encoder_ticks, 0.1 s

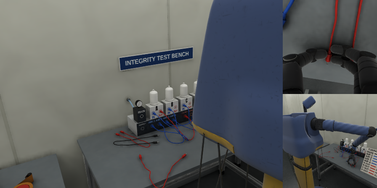R joints 75 68 -121 112 -55 -16 -143, 449 -484 5, -14 0 -99, 5 -100 0, 8, tips 0 -18 159, 15 11 160, -15 13 160. Torso joints 933. Base. Camera -361 719 799, 79 -52 -32, -57 -82 -6
2900,2818,666,3317,1424,1864,420,8,0,-18,159,15,11,160,-15,13,160,933,0,0,2048

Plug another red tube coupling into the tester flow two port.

2899,2817,666,3316,1424,1864,420,5,0,-18,159,15,6,160,-15,13,160,933,0,0,2048
